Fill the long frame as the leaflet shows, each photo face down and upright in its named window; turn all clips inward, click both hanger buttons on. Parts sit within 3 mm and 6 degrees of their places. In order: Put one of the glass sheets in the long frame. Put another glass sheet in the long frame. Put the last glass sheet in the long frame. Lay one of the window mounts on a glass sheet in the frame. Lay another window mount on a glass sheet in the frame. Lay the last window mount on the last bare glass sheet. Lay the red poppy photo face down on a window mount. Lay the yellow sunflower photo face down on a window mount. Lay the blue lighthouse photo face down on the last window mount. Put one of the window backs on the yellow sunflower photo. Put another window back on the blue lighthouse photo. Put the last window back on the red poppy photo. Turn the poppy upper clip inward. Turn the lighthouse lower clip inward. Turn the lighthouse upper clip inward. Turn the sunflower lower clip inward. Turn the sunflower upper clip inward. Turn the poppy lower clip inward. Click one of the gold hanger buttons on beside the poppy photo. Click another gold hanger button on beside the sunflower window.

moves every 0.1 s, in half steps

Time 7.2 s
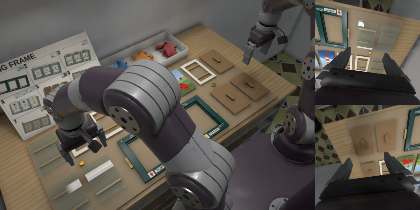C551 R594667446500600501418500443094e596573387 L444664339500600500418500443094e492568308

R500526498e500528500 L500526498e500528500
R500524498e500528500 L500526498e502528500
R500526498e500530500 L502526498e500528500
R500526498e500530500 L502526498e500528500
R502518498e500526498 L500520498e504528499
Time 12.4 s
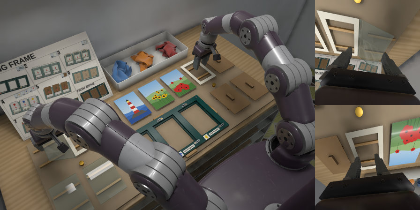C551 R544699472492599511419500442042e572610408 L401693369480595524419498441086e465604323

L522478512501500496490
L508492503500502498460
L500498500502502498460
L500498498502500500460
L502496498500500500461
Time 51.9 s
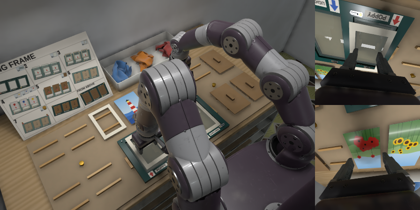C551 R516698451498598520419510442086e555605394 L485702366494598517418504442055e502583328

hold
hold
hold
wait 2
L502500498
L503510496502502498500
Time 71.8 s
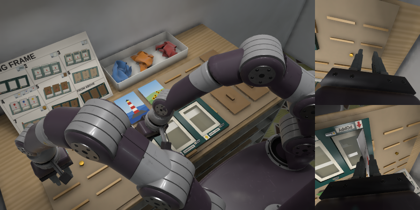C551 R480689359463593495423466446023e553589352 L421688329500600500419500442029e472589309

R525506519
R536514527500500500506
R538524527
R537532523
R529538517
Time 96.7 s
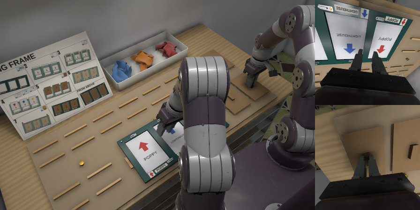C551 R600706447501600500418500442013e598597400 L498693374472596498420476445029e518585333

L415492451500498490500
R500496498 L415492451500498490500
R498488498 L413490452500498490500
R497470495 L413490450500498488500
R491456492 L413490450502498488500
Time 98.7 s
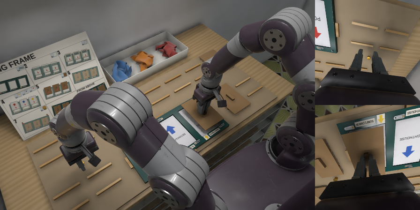C551 R538699403495600501418497442013e571585373 L438688341501600500419500442029e481584314

R478516484
R493512493
hold
hold
hold
R500498500
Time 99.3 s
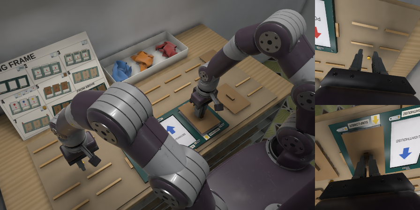C551 R536701402494600500418495442013e568587373 L438688341501600500419500442029e481584314

hold
L504498501
L506498501
hold
hold
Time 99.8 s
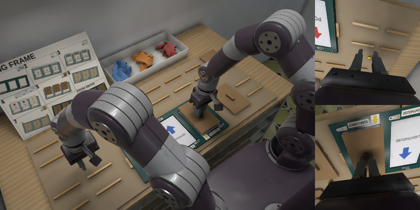C551 R536701402494600500418495442013e568587373 L438688342500600500419500442029e482584314

hold
R502506498498502500500
R502514498
R502514498
R502510498500500502500
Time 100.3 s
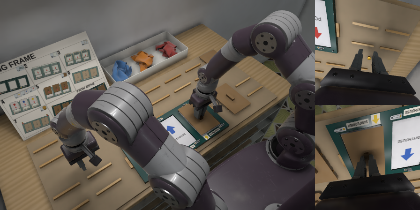C551 R536704401494600499418495443013e567588375 L438688342501600500419500442029e482584314

R506504499
R511500498
R509500497500500498500
R506502499501500496500
R504504499499500492500
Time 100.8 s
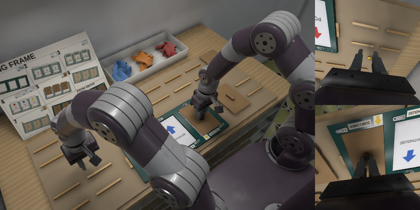C551 R537705401496600499418496443013e567589375 L438688342501600500419500442029e482584314

R502504498500502490500
R500504500
R500504500500500498517
hold
R500500498
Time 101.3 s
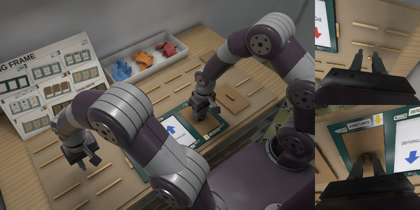C551 R537706401500600499418500443030e564590376 L438688342500600500419500442029e482584314

hold
R502496498
R502490498
R502482500
R502464500
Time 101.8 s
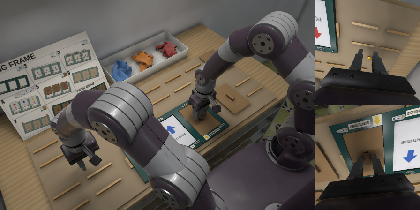C551 R537703401500600499418500443030e565589375 L438688342501600500419500442029e482584314

R502452500
R502466498
hold
R500498500
hold
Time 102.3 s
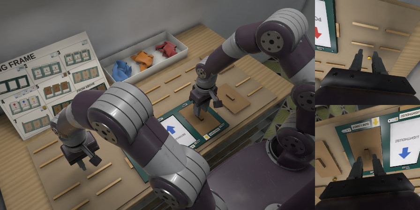C551 R537697401500600499418500443030e568586372 L438688342501600500419500442029e482584314

hold
hold
R504498501
R504500501
R504500501
hold
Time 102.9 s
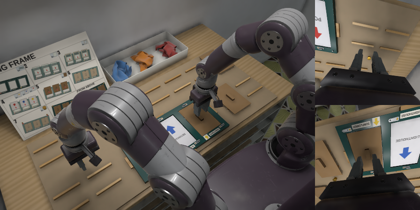C551 R537697402500600499418500443030e568586372 L438688342501600500419500442029e482584314

hold
hold
R517496509
R537494523
R560494541
R580494555
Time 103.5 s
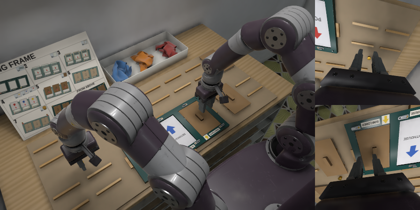C551 R545697407500600499418499443030e573585374 L438688341501600500419501442029e482584314

R587498558500498500500 L502498500
R589502558
R587504560
R583506557
R567508546
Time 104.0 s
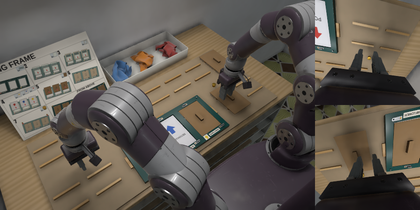C551 R568697424499600499418499442030e584586383 L438688342501600500419501442029e482584314

R547508531502498498500
R524502514
R508500503502500498500
hold
hold
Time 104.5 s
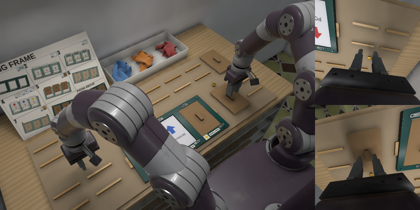C551 R574699428500600500419500442030e586587386 L438688342500600500419500442029e482584314

hold
hold
R500514500
R502530500
R502532500
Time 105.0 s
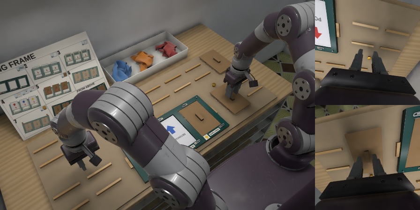C551 R574702428500600500419500442030e586589388 L438688342500600500419500442029e482584314

R502526498
R500514498
R500502498
hold
R502498498500500500493
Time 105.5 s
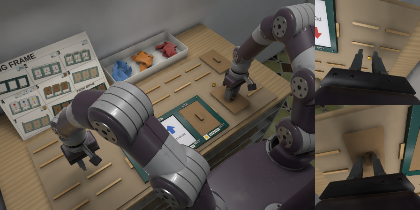C551 R574706428500600500419500442030e585591390 L438688342500600500419500442029e482584314

hold
R500500498
R500500498
hold
R502498500500500500477
hold
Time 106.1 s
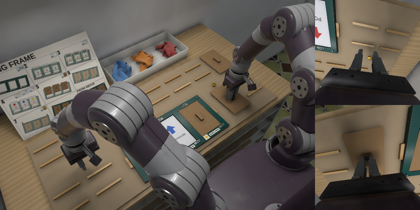C551 R574706428500600500419500442013e585592390 L438688342500600500419500442029e482584314

R500498498
hold
hold
R502496498
R500488498
R498470498
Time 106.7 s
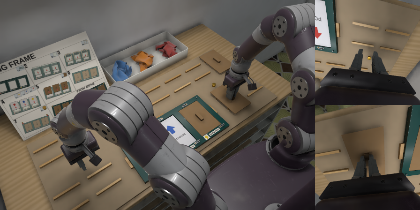C551 R574705428500600500419500442013e585591389 L438688342500600500419500442029e482584314

R493456493
R473464479
R450482463
R430494449500500502500
R419498443499500504500
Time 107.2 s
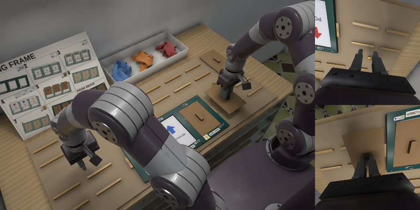C551 R564698421500600500419500442013e581586381 L438688342500600500419500442029e482584314

R415500439499500504500
R415498439499500506500
R415500439
R415500439499500504500
R415500439499500504500
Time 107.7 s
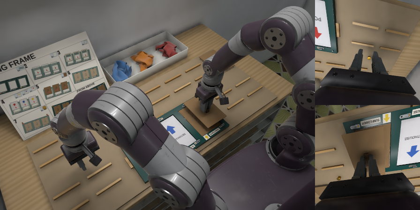C551 R540698404498600501418499442013e570585373 L438688342500600500419500442029e482584314

R415500439499500506500
R415500439
R415500441
R421500444497500504500
R430502449499500506500
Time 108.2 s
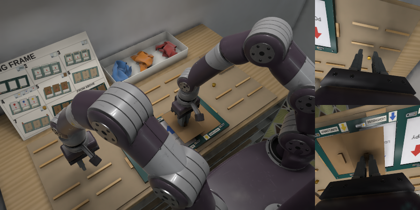C551 R519698389496600501418497442013e559588366 L438688342500600500419500442029e482584314

R453510465
R477516482
R493512495
R500504498
hold
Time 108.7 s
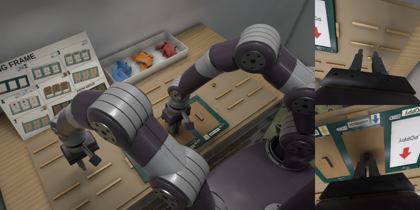C551 R510701383494600500418495442013e554591364 L438688342501600500419500442029e482584314

hold
R502506498498500500500
R502514498
R502516498
R504510499
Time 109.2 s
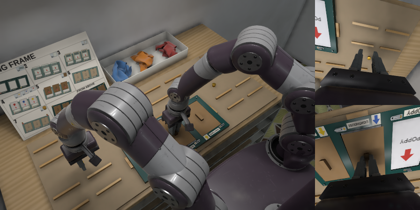C551 R510704382494600499418495442013e553592365 L438688342501600500419501442029e482584314

R506504499
R511500498
R511500498500500498500
R506502499501500496500
R504504499499500492500
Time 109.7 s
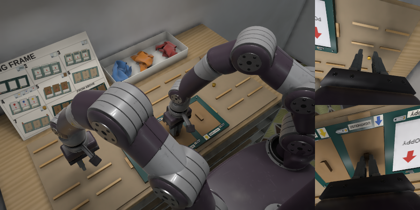C551 R511705382496600500418496442013e552593365 L438688342501600500419501442029e482584314

R502504500499500492500
R500504500501500494500
R500502500500500498517
hold
hold
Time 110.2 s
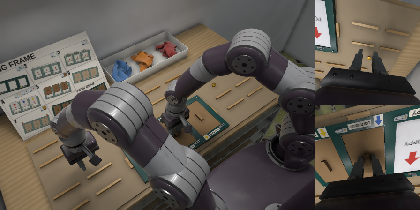C551 R511706382500600499418500442030e550594365 L438688342501600500419500442029e482584314

R500500500
R502498500
R502490498
R502480498
R502464500
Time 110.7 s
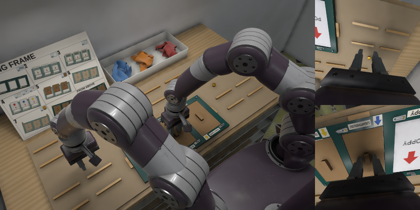C551 R511704382500600499418500442030e551593365 L438688342501600500419501442029e482584314

R502452500
R502466500
hold
R502498500
hold
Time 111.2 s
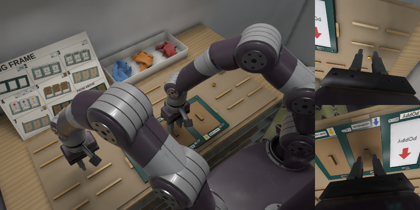C551 R510698382500600499418500442030e554590363 L438688342501600500419501442029e482584314

R506498501
R513498517
R524496539502500502500
R537494565506500503500
R550494586508500503500
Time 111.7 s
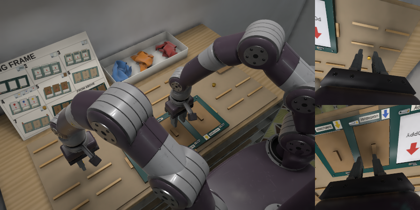C551 R515697391499600501418500442030e557589367 L438688342501600500419501442029e482584314

R555494595507500505500
R556494597507500505500
R556494597508500503500
R555496595508500503500
R554498597508500503500
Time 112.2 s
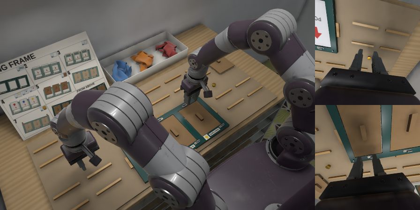C551 R528696415495600506418499442030e566589378 L438688342501600500419501442029e482584314

R554498597508500503500
R554496597508500503500
R556496599510500504500
R556500599510500504500
R554500597508500503500
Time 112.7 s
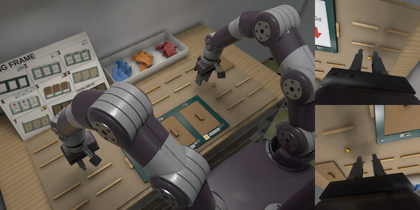C551 R545696445490599512419499442030e574594391 L438688342500600500419500442029e482584314

R554500597508500503500
R554502597510500504500
R554502597510500504500
R554502599510500504500
R554502599510500504500
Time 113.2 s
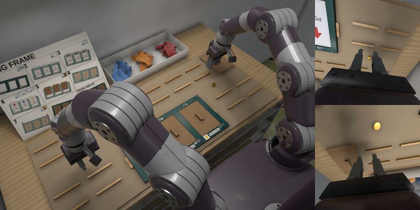C551 R558696469487598517419499442030e582604405 L438688342500600500419500442029e482584314

R553504592508500503500
R540502572506500503500
R528500550506502503500
R514498527
R503498507504500501500
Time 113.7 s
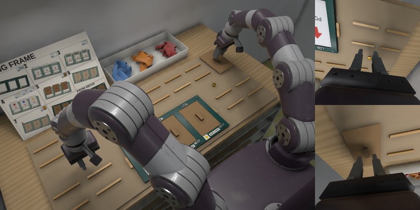C551 R569697490484596521419499442030e587615414 L438688342500600500419500442029e482584314

hold
R500498498
hold
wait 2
R498498498
hold
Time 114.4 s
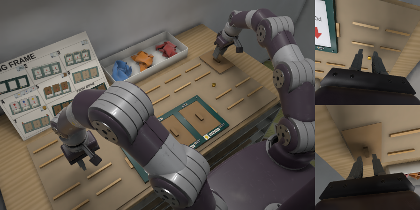C551 R569698490484596523419500442030e587614414 L438688342500600500419500442029e482584314

hold
hold
R504512499
R506526499
R504530499
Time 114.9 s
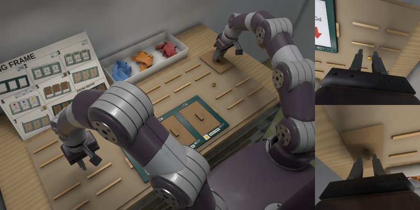C551 R569702490484596522419500442030e587616415 L438688342500600500419500442029e482584314

R502524498500500500493
R500514498
hold
R500498498
R500498498500500500477
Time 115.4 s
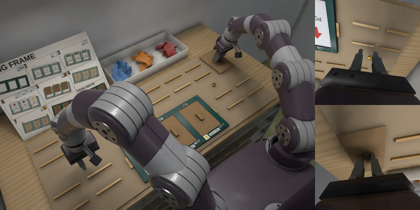C551 R569705490484596522419500442013e587618416 L438688342500600500419500442029e482584314

hold
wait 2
R500496498
R500494498
R500488498
R499470496
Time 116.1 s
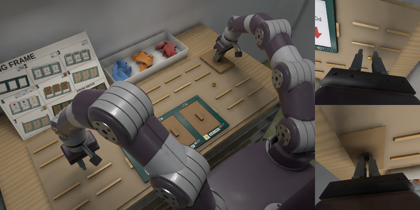C551 R569703490484596522419500442013e587618415 L438688342500600500419500442029e482584314

R494454487
R480464464
R463480443
R450490426
R442496415500500502500
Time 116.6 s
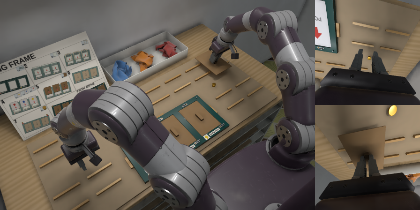C551 R560696476484596523419500442013e584606407 L438688342500600500419500442029e482584314

R441498410
R441498408498500502500
R441498410
R441500410
R441500410
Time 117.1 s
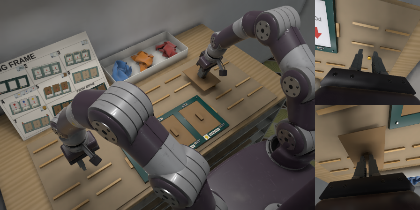C551 R543697452483596523418499442013e576595393 L438688342501600500419500442029e482584314

R441498410
R441498410497500504500
R440498412
R442500413
R441500410500498502500
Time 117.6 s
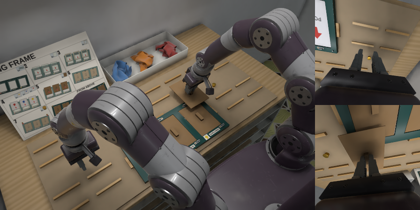C551 R526697428482596523418498442013e568590380 L438688342501600500419500442029e482584314

R439500410
R441498410
R440500412498500502500
R440500412
R440500412499500504500
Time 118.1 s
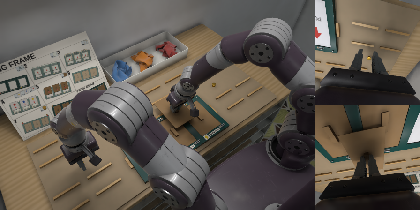C551 R510697403481595523418497442013e561589368 L438688342501600500419500442029e482584314

R440498412
R441498410
R441500410
R440500412
R440500414
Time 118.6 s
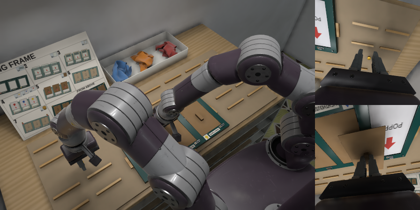C551 R493697379480595523418497442013e553592356 L438688342501600500419500442029e482584314

R443500417499500504500
R449502422
R465510447
R482516473
R494512489
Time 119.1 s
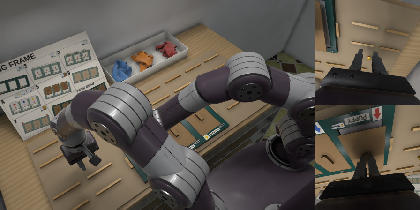C551 R483699364479595523418495442013e546597348 L438688342501600500419500442029e482584314

hold
hold
hold
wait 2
R504498501
hold
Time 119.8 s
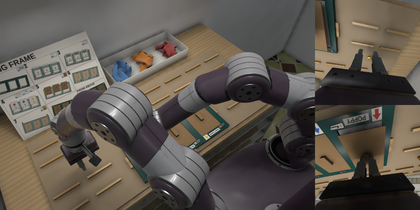C551 R483700364478595522418495442013e546597347 L438688342501600500419501442029e482584314

hold
hold
R505508497
R505516495
R505514497498498502500
R504510499
